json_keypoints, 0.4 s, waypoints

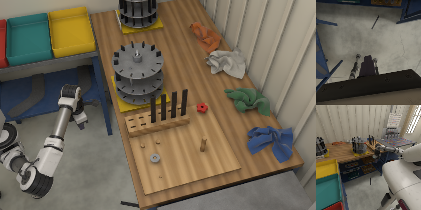R 550 84 790, 0 0 -100, 47 -88 0, 0. Base. Camera 833 -814 1987, 4 64 -77, 100 -7 0
{"arm": {"points": [549.9, 84.7, 910.2, 545.3, 93.2, 790.1, 554.7, 75.5, 790.2]}, "base": [0.0, 0.0, 0.000]}

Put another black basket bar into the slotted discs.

{"arm": {"points": [564.8, 75.9, 769.3, 563.9, 106.8, 649.5, 580.4, 49.1, 649.5]}}
